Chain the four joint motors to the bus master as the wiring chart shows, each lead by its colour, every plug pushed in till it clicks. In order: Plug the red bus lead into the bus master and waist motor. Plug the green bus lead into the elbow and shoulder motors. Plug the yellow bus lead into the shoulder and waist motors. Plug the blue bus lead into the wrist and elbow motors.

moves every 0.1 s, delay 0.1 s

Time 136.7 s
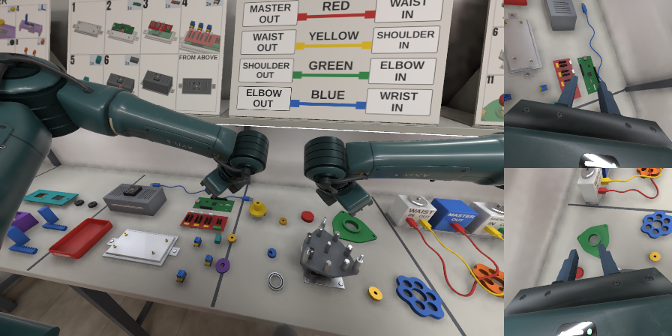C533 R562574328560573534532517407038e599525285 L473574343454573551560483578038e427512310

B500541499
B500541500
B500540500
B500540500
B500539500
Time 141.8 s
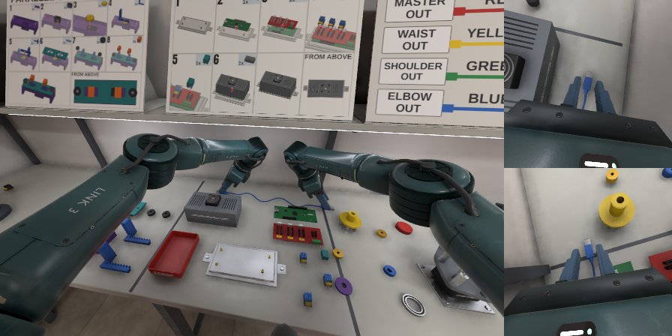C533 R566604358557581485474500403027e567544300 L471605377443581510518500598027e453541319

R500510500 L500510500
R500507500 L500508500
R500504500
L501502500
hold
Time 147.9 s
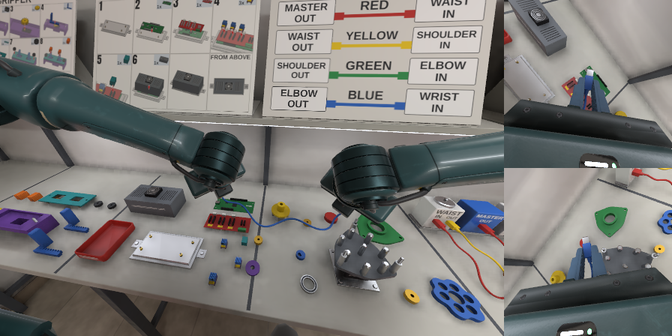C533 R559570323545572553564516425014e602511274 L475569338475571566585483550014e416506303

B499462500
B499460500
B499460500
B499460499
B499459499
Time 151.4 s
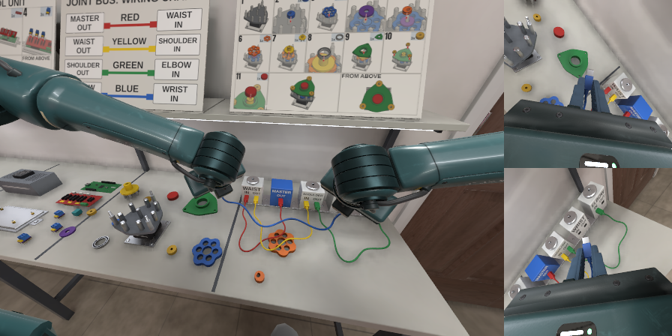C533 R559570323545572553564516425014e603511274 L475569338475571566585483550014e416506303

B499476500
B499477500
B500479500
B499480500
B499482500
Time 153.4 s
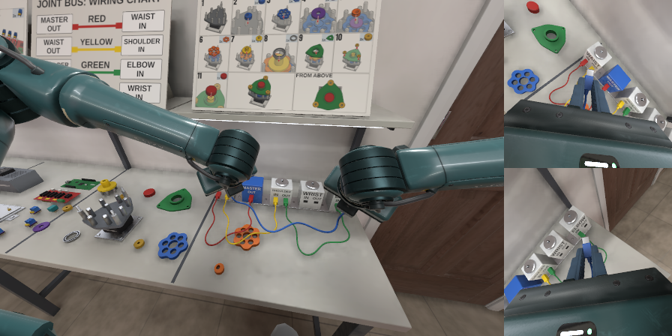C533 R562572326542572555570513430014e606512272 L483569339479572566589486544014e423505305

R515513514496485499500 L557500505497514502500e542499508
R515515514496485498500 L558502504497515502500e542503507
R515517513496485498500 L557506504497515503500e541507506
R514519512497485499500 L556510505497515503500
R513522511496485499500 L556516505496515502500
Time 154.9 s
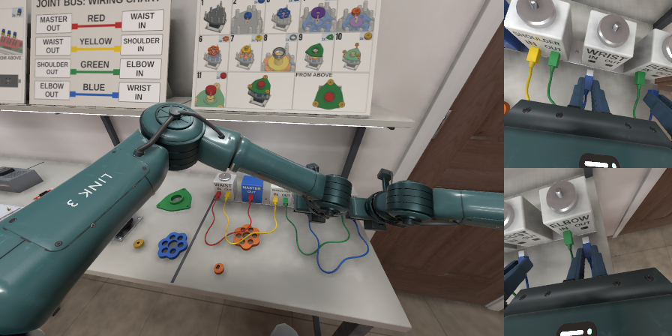C533 R577599339510581558599500484014e624530259 L543600344509581558599500484014e469527313

R500500500
hold
hold
R501500505499500500500 L500500505
R502500510 L500499509
R502500511 L501500510
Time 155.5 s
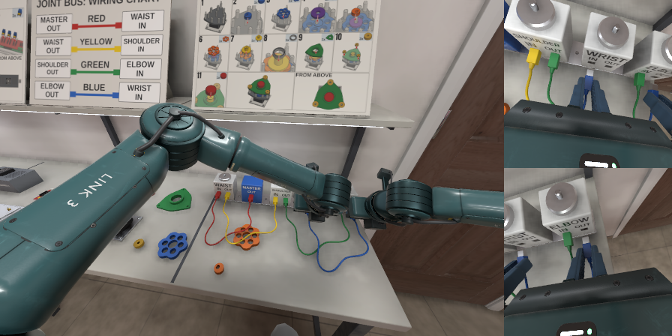C533 R578599340509581558599500484014e624530259 L543599346509581558599500484014e469527313

R502500509500501500500 L501500508
R502500508 L502500507
R501500508 L501500508
R501500506
L500500504500500499500
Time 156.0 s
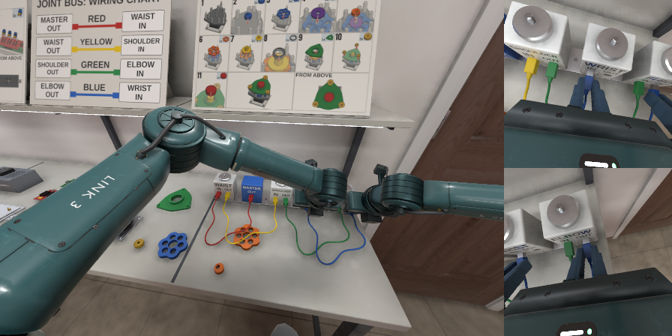C532 R578599345510581557599500484014e622530262 L544599349509581558599500484014e469528313

hold
R500501501
L500500503
R500501505 L501500506
R501501508e496496505 L501500510
R502501511 L502500512
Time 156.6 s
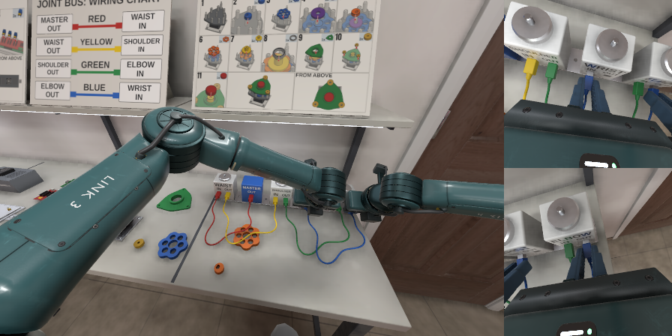C532 R579599345510581558599500484014e622530263 L544599350509581557599500484014e469529313

R502501513 L502500514
R502501512
L501500509
hold
hold
R501501505 L501500505
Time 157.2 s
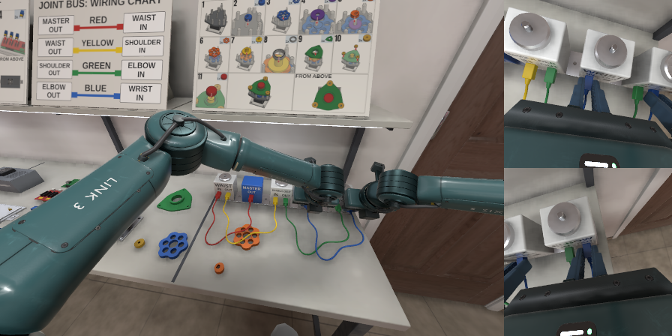C532 R579599347510582556599500484014e621529265 L544600352509582557599500485014e470530314

R500501502502500500510 L500500502502500500510
R500501502501500500508 L500500501502500500508
R500501501
hold
hold
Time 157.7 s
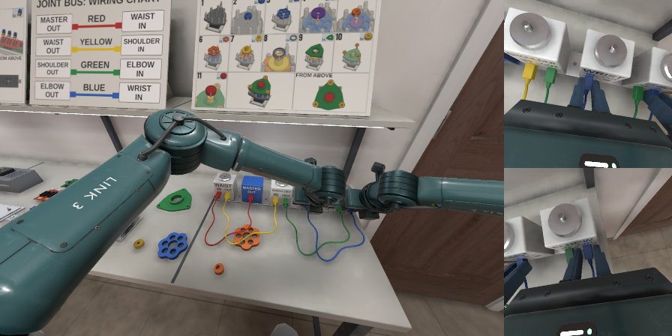C533 R579599347510581557599500484022e621529264 L544600351509581558599500485014e470529313

hold
R500499500 L500499500
R500492498 L500492498
R500484495 L499484495
R500476486501500500500 L496477489
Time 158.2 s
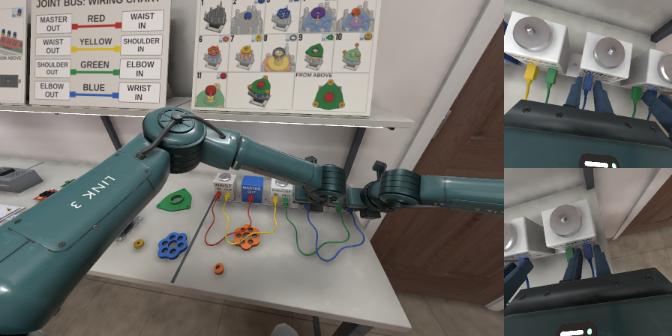C533 R579597346510581557599500484022e621529263 L544597351509581558599500485022e469528313

R501471477501500500538 L493474482500500500538
R502471467501499500500e513492469 L490472472501500500500
R502474461501499499500 L487474464
R502480459501500499500 L486478461502500500500
R501486461501500500500 L487484463
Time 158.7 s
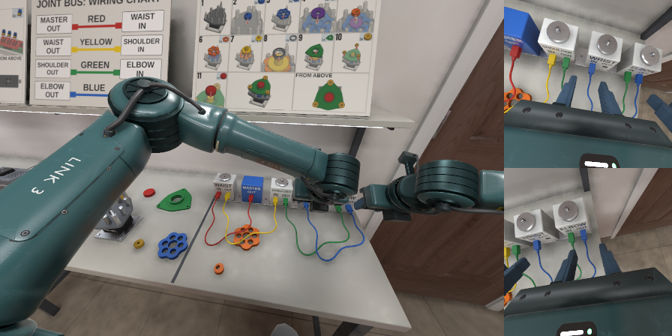C533 R579583331510580559599500485046e627525250 L539584338509580559599500484046e464518312

R501491468501500500500 L489489470501500500500e495483494
R501493475 L491492476
R501496487 L495496487
R500499496500500500500
R500501500 L500500500
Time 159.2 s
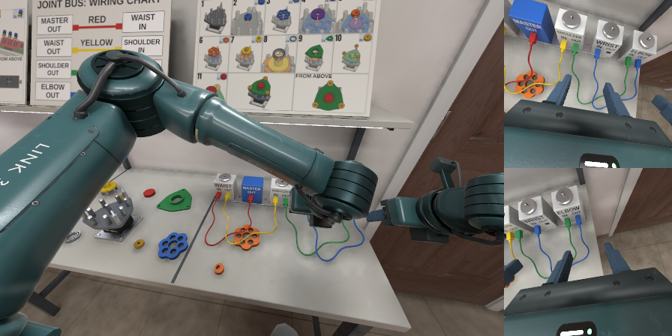C533 R579580318509579560599500485060e631529237 L535579326510579561599500484060e461511309

hold
hold
hold
hold
hold
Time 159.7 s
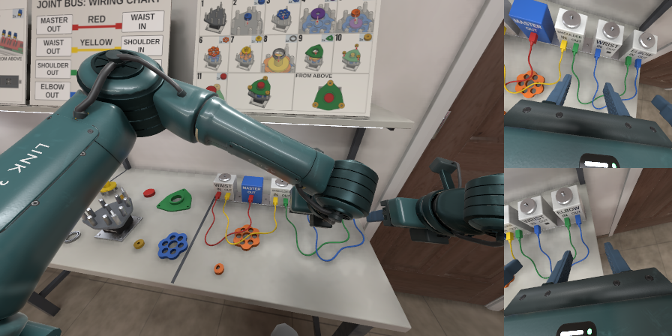C533 R579580318509579561599500485060e631529237 L535579326510579560599500484060e461511309

hold
hold
hold
hold
hold
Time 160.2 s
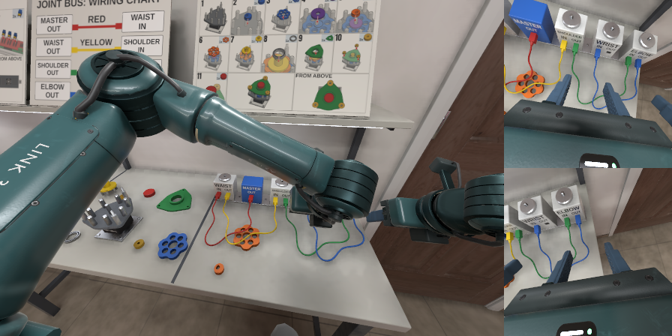C533 R579580318509579560599500485060e631529237 L535579326510579560599500484060e461511309

done
